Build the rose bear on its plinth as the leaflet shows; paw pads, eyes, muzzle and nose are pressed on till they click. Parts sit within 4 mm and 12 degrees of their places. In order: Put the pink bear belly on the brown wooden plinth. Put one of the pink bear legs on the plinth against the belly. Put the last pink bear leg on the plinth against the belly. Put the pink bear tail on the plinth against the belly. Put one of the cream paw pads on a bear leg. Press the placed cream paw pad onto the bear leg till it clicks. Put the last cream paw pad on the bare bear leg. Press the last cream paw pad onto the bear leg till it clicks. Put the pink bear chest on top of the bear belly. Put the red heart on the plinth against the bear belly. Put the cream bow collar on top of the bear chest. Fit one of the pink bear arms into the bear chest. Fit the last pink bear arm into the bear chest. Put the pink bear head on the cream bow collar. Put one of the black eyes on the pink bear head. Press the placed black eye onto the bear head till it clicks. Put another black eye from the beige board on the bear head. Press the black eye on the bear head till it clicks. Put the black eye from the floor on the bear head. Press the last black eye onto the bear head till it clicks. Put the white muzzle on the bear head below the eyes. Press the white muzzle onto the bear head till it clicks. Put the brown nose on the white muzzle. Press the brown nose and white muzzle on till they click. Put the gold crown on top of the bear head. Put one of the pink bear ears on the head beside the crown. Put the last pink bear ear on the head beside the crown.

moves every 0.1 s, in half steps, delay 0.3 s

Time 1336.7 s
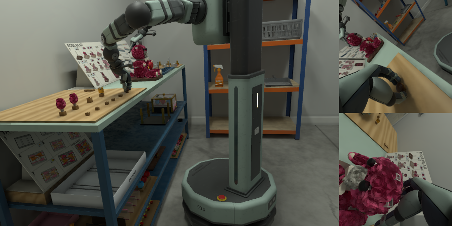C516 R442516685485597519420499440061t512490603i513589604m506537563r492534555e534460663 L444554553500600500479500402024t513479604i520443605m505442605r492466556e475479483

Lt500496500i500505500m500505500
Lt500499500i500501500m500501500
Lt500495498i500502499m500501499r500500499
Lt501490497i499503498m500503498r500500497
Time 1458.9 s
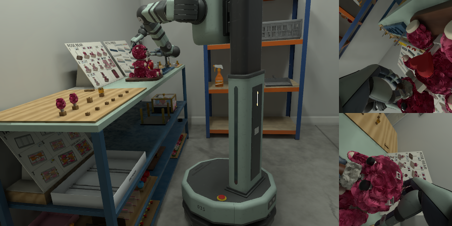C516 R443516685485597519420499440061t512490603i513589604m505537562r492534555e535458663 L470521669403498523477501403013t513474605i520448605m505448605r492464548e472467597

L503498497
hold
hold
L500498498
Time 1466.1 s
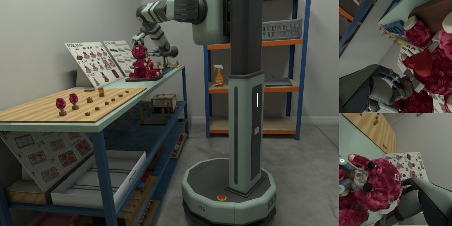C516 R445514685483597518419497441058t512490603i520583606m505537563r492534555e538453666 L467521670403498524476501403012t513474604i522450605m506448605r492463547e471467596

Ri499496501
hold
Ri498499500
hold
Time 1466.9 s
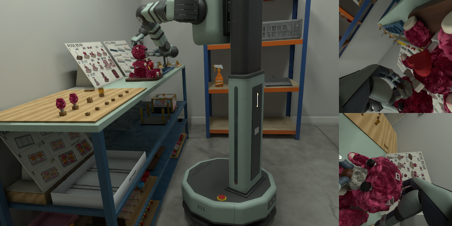C516 R444516685484597519420499440055t512490603i517577607m505537563r492534555e536456664 L467521670403498524476501403012t513474604i522450605m506448605r492463547e471467596

Ri498501500
hold
Ri498500499
Ri499504499
Ri499508498
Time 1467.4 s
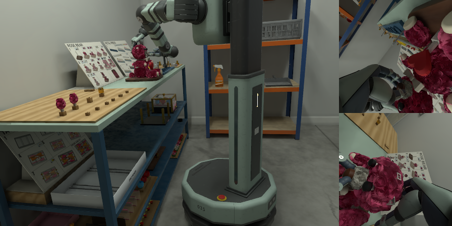C516 R444516685485597519420499440056t512490603i514580606m505537563r492534555e536456664 L467521670403498524476501403012t513474604i522450605m506448605r492463547e471467596

Ri500508498
hold
hold
Ri500501500
Li496513495m498515493
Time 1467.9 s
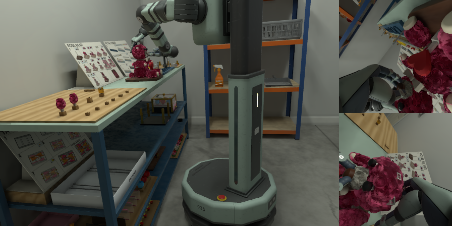C516 R444516685485597519420499440059t512490603i512586604m505537563r492534555e536456664 L467521670403498524476501403012t513474604i522450605m506448605r492463547e471467596

hold
Lt504474489i496512495m498514493
Lt503480493i497509497m499511495
Lt503484495i498507497m499509496
Lt502487496i499506498m500508497
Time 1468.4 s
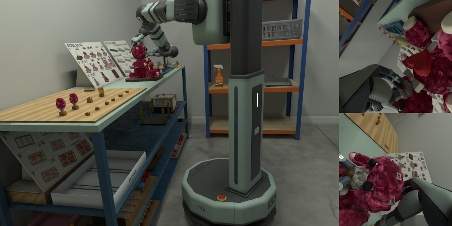C516 R444516685485597519420499440061t512490603i512589604m505537563r492534555e536456664 L467522670403499524476501403012t513474604i521450605m506448605r492463547e471467596

L502498498t501488497i499505498m500507497
L503498497t500490498i499505499m500506498
L506498499t500490498i499504499m500505498
L506498499t500491498
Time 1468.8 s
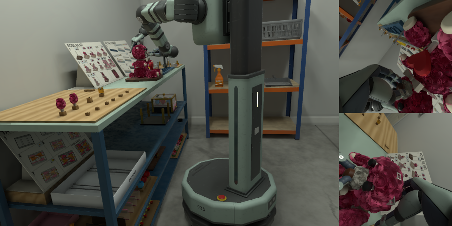C516 R444516685485597519420499440061t512490603i513589604m505537563r492534555e536456664 L467522670403499524476500403013t514475604i520449605m504449605r492463547e471467596

L505500497
L505500497t499492498m501504499r500501501
L505498497
hold
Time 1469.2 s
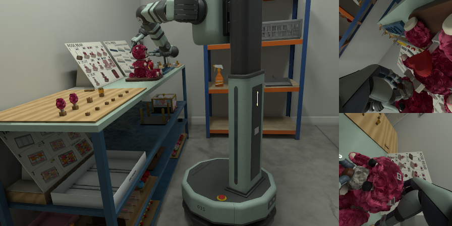C516 R444516685485597519420499440061t512490603i513589604m505537563r492534555e536456664 L467521670403499523477501403014t513475605i520449605m504449605r492463547e471467596

Li499503499m500505498
Lr500500501
hold
hold
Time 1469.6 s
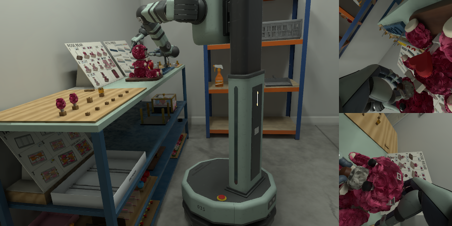C516 R444516685485597519420499440061t512490603i513589604m505537563r492534555e536456664 L468522670403499524476501403015t513475605i520449605m505448606r492464548e472467597

L503500497t500487497i499506499m500507497
Lt500487496i499506498r500500499
L505498497
L507498496r500499498
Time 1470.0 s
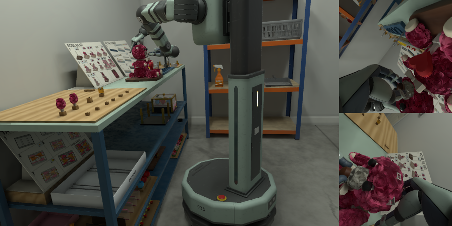C516 R444516685485597519420499440061t512490603i513589604m505537563r492534555e536456664 L468522670403499523477501403015t513475605i520449605m505448605r492464549e472467597

L508498498
L506498499
L503498497
hold
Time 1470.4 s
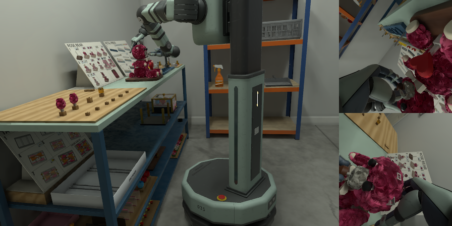C516 R444516685485597519420499440061t512490603i513589604m505537563r492534555e536456664 L469522669403499523477501403014t512475605i520449605m506448605r492464547e472467597

hold
L500498498
L496498499
L494498499
L496498499
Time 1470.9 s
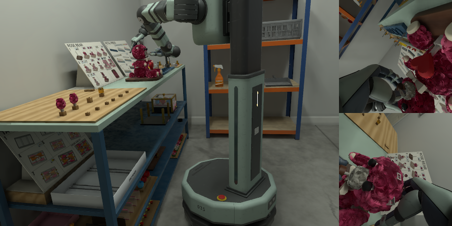C516 R444516685485597519420499440061t512490603i513589604m505537563r492534555e536456664 L470521669403499524476501403014t512475605i520449605m506448605r492463547e472467597

L498498498i499505499m499508497
L498498500
hold
L500500498
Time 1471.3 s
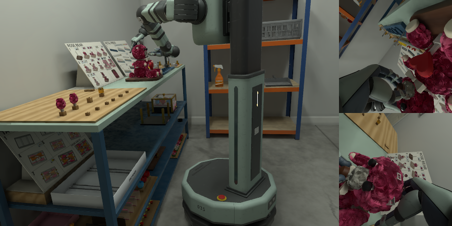C516 R444516685485597519420499440061t512490603i513589604m505537563r492534555e536456664 L469521669403499524476501403014t512475605i520449605m506448605r492463547e472467597

hold
hold
L500498498
L498498498
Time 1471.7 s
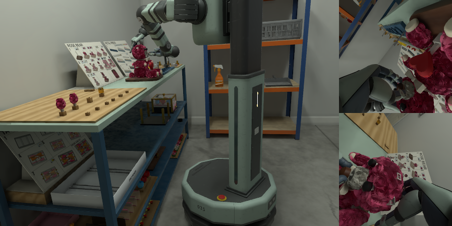C516 R444516685485597519420499440061t512490603i513589604m505537563r492534555e536456664 L468521670403499523477501403014t512475605i520449606m505449605r492463547e472467597

L496498499
L496498499
L498498498
L497500497
hold
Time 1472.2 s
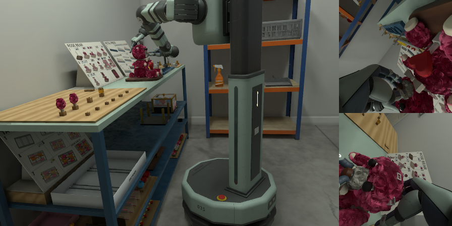C516 R444516685485597519420499440061t512490603i513589604m505537563r492534555e536456664 L468521670403499523477501403014t512475605i520449606m505449605r492463547e471467596

L500498498
hold
hold
Lt499491498i499504499m500506498
